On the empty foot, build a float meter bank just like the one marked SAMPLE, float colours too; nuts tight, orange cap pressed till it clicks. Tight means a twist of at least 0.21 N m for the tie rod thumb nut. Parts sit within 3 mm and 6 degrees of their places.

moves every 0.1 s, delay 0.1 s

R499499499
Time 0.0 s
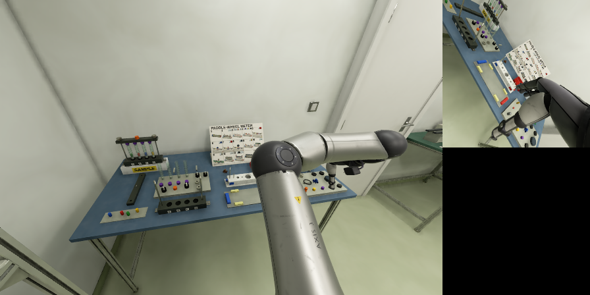C530 R583584346499600500459500591080t513490603i518589604m503590605r489590602e524540306 E476531

R499502499
R499508499e501509500
R499514499e501515500
R499515499e501518500
R499510499
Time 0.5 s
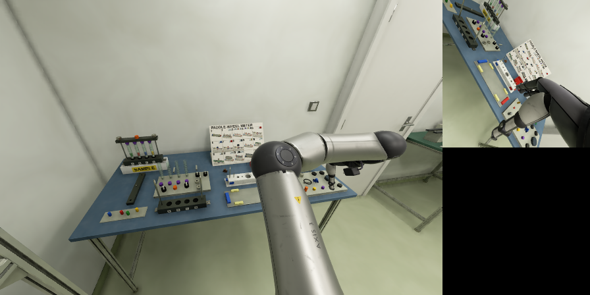C530 R583584346499600499459500591080t513490603i518589604m503590605r489590602e524540306 E476531

R499504499
hold
hold
B503500503
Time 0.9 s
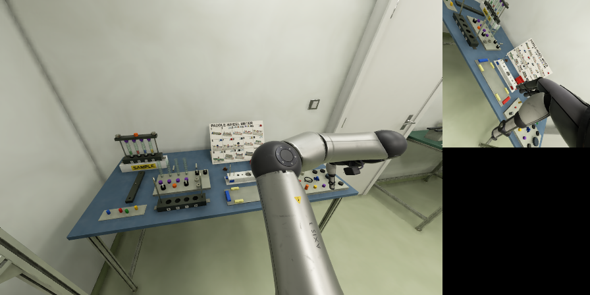C530 R583584346499600499459500591080t513490603i518589604m503590605r489590602e524540306 E476531

B512501514
B525504530
B539506546
B550508559
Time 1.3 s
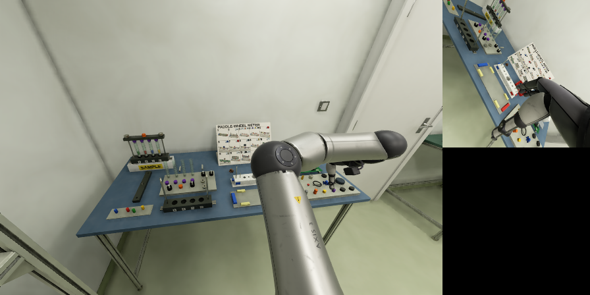C530 R582584347498600500459499591080t513490603i518589604m503590605r489590602e522540308 E476531

B557510568
B560511572
B559511571
B554510566
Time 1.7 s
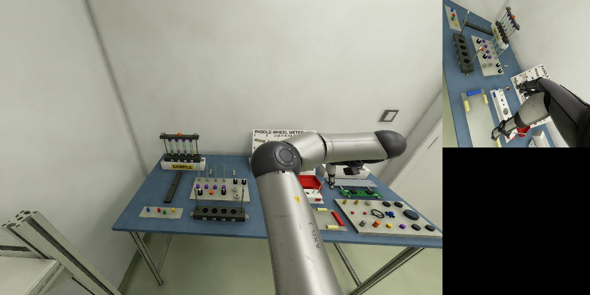C530 R582584346499600499459500591080t513490603i518589604m503590605r489590602e523540305 E476531

B546508556
B534506542
B521503525
hold
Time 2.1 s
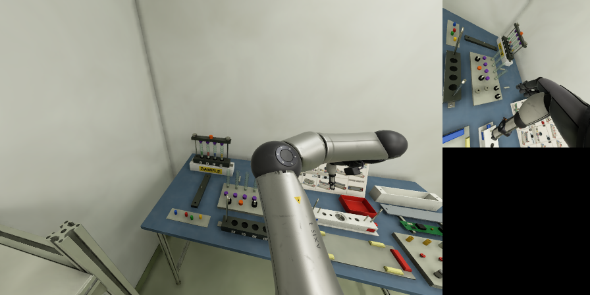C531 R583584345499600499459501591080t513490603i518589604m503590605r489590602e525539304 E476531

hold
hold
hold
hold
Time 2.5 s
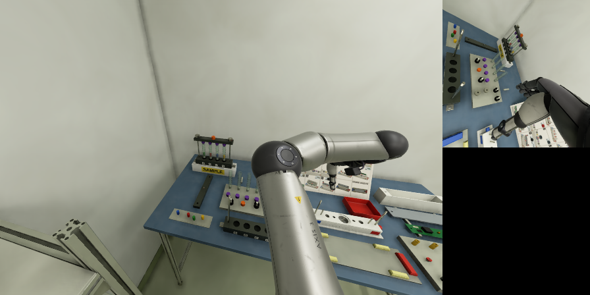C530 R582584346499600500459500591080t513490603i518589604m503590605r489590602e523540307 E476531

hold
hold
hold
E500504
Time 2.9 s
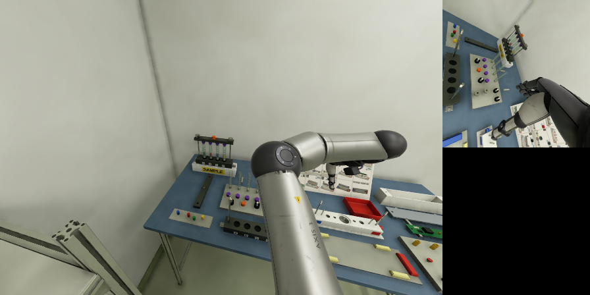C530 R583584346499600499459500591080t513490603i518589604m503590605r489590602e524540306 E476531

E501519
E501535
E501541
hold
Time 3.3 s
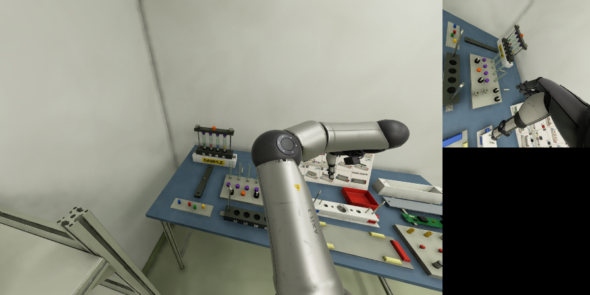C535 R583583347499600499459500591080t513490603i518589604m503590605r489590602e524538307 E476535

hold
hold
hold
hold
hold
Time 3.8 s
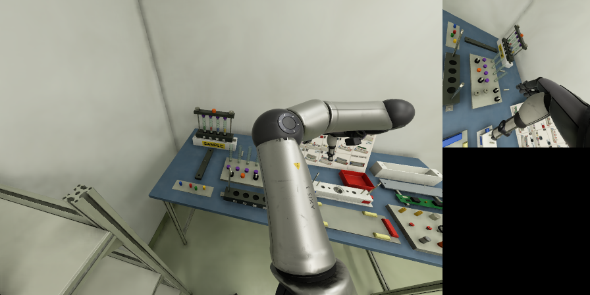C540 R583581348499600499460500591080t513490603i518589604m503590605r489590602e524536308 E476540

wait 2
Rr500497501
Ri501500500m501500500r500480500
Ri502500500r501451484
Rm502500500r502450462
Rr502469457
Rr501492474
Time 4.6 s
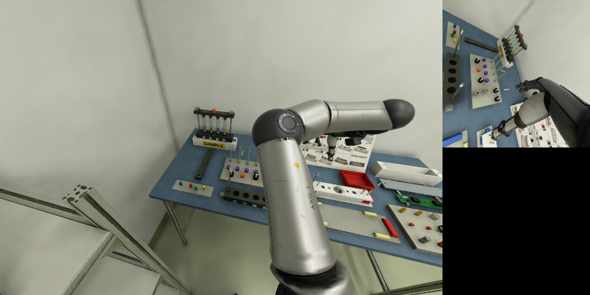C540 R583581348499600499460500591080t513490603i520589604m505590605r491536576e524536308 E476540

Rr501499490
Rr500500495
hold
R499501501501501500500
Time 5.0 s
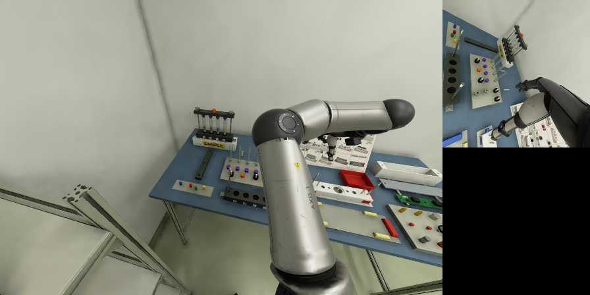C540 R583581348499600499460500591080t513489603i520589604m505590605r492533557e524536308 E476540

R499504505502503500500e502494496
R499508511504505501500e503487492
R497511517507508502500e504480486
R492513523508510502500e505476482
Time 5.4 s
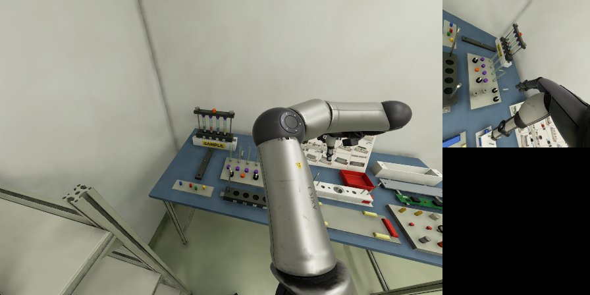C540 R583583350498600502463497593080t513489603i520589604m505590605r491533556e525533305 E476540

R486513529510512502500e505472477
R477510534510512502500e506469472
R469504535511512502500e508467468
R461497535510512502500e508468465
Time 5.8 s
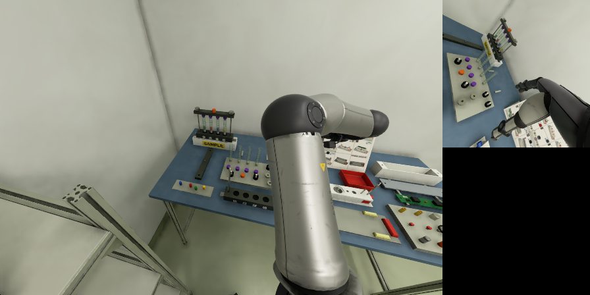C540 R578587360496599513476486596080t513489603i520589604m506590605r491533556e526523297 E476540

R455489532510511501500e508470463
R452482527510510500500e508473463
R453476521510509499500e508477464
R458473515509508499500e507481467
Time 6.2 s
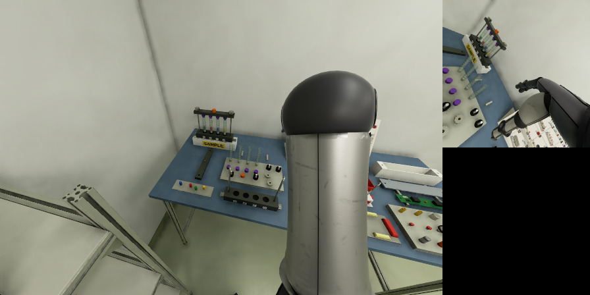C540 R564584372497597525488475596080t513489603i520589604m506590605r491533556e529514285 E476540

R465474510507506499500e506486473
R474479506506504499500e505490480
R484487503e504494488
Re502497494
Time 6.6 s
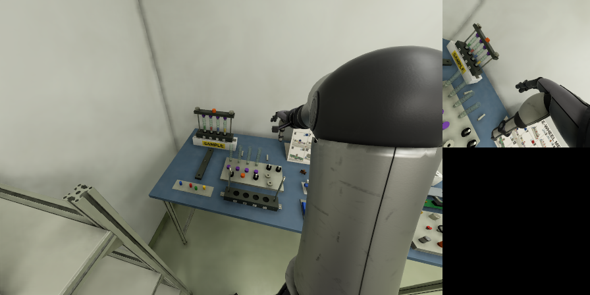C540 R553576376500594533494467594080t513489603i520589604m506590605r491533556e531510277 E476540

hold
R499499499
hold
hold
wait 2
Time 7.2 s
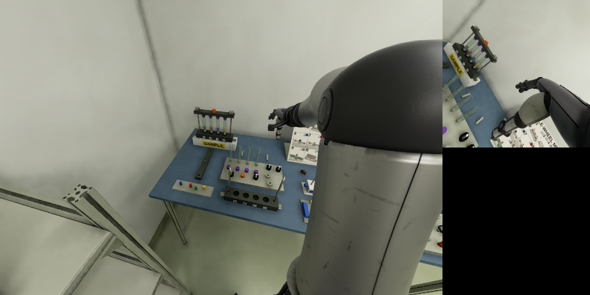C540 R552575376500594534494466594080t513489603i520589604m506590605r491533556e531510277 E476540

R499499499
R498498498
hold
hold
R499499499
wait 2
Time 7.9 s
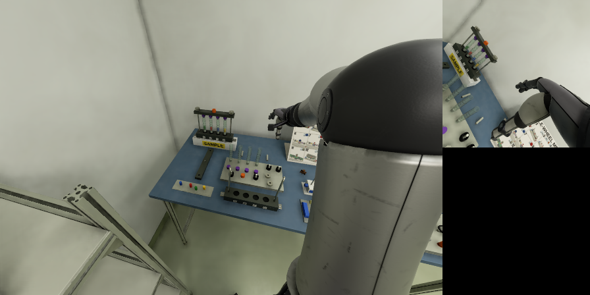C540 R552575375500594534494466594080t513489603i520589604m506590605r491533556e530509276 E476540

R499500500
R496503502
R491508506499500499500e504502505
R483515511498500498500e507504510
R475522516497501497500e510507515
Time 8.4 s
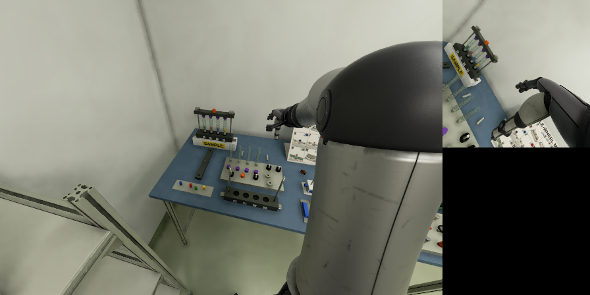C540 R550578377501594533494467594080t513489603i520589604m506590605r491533556e531510278 E476540

R466528519496501497500e512510520
R458532521496501497500e515513524
R451532520496502498500e518516526
R447529517496503499500e521519527
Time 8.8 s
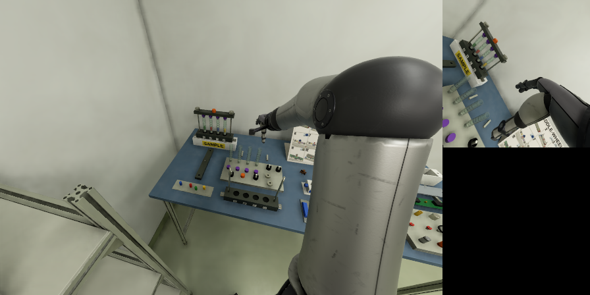C540 R538588384505596528494472596080t513489603i520589604m506590605r491533556e536514285 E476540

R446523513495505500500e522522527
R447516508494506501500e523524527
R452509503493508502500e524525525
R460501499492509503500e524525523
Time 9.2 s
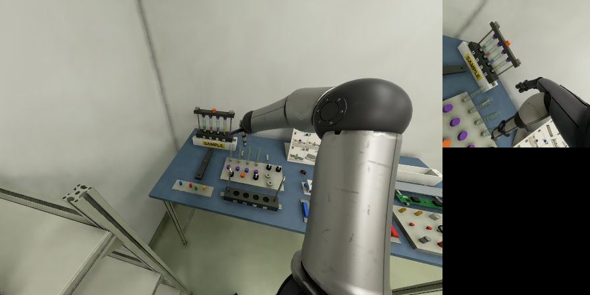C540 R520595387506598521501479598080t513489603i520589604m506590605r491533556e543521294 E476540

R469494495492511504500e524525520
R478489492491511505500e523524516
R486486490491511505500e521523513
R493485490490509505500e519520510
